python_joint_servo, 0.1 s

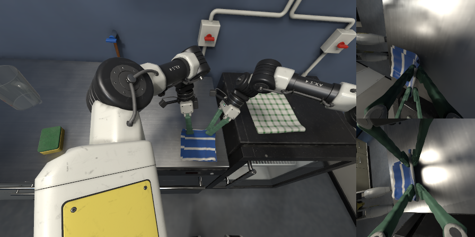R joints 135 2 -111 65 -55 47 -97, 594 62 883, -35 44 -83, 91 -4 -41, 3. L joints 142 12 -124 69 -73 52 53, 597 150 883, -40 -19 -90, 92 -5 -40, 3. Torso joints 317. Camera 258 252 1498, 54 -7 -84, -2 -100 7
right.servo_j([2.358, 0.043, -1.937, 1.141, -0.955, 0.824, -1.693])
right.gripper.move(0.003)
left.servo_j([2.485, 0.206, -2.163, 1.204, -1.269, 0.914, 0.929])
left.gripper.move(0.003)
torso.move(0.317)

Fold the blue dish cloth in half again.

right.servo_j([2.347, 0.015, -1.971, 1.073, -0.952, 0.875, -1.720])
right.gripper.move(0.000)
left.servo_j([2.469, 0.155, -2.216, 1.122, -1.277, 0.968, 0.882])
left.gripper.move(0.000)
